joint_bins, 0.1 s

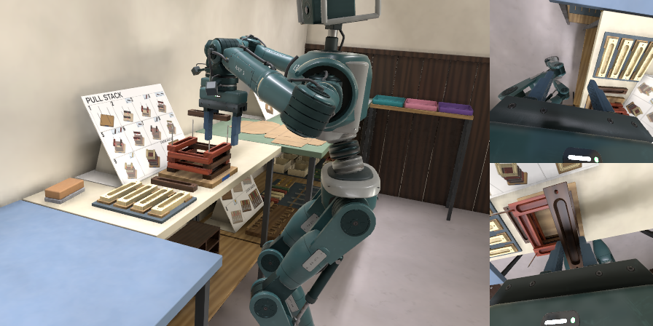R joints 105 28 -93 109 -76 89 -84, 393 -66 206, 1 0 -100, -26 -97 -1, 30. L joints 90 86 -68 134 106 -106 -62, 290 330 225, 0 0 -100, 93 -37 0, 66. Torso joints 364. Base. Camera 108 1356 493, 11 -95 -30, -99 -13 6

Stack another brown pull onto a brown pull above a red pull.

127 128 127 129 127 127 128 46 128 128 128 128 128 128 128 153 128 128 128 128
